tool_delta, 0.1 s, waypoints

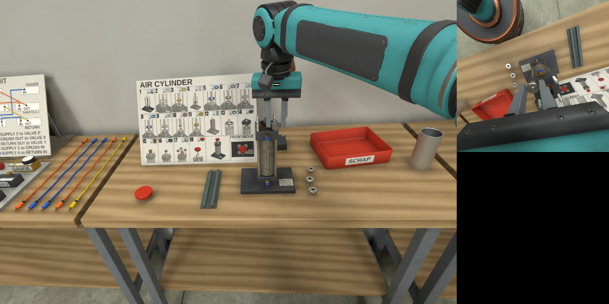R 93 314 592, 0 100 0, -98 0 18, 25. Base. Camera 539, -5 56 83, 100 9 0

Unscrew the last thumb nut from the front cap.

R499497500500500408493 B500500500
